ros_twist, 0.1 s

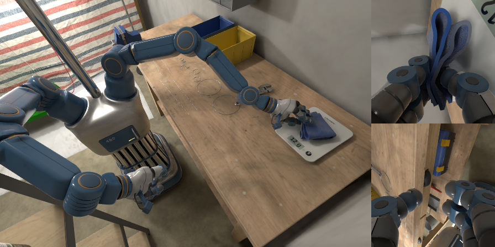R 581 116 104, -8 64 -76, 9 -76 -65, 25, tips 0 -25 116, 15 23 117, -15 23 118. L 635 673 68, 73 62 -30, -22 -20 -95, 1, tips 0 14 117, 16 -10 121, -17 -9 120. Camera 825 170 642, -58 18 -80, 47 87 -14

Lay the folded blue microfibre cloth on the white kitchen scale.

right_twist: {linear: {x: 0.000, y: 0.000, z: 0.000}, angular: {x: 0.00, y: 0.00, z: 0.00}}
right_gripper: {position: 0.026}
right_thumb: {thumb_x: 0.000, thumb_y: 0.000, thumb_z: 0.000}
right_index: {index_x: 0.000, index_y: 0.000, index_z: 0.000}
right_middle: {middle_x: 0.000, middle_y: 0.000, middle_z: 0.000}
left_twist: {linear: {x: -0.002, y: 0.000, z: 0.008}, angular: {x: 0.09, y: -0.08, z: 0.01}}
left_gripper: {position: 0.000}
left_thumb: {thumb_x: 0.000, thumb_y: 0.000, thumb_z: 0.000}
left_index: {index_x: 0.000, index_y: 0.000, index_z: 0.000}
left_middle: {middle_x: 0.000, middle_y: 0.000, middle_z: 0.000}
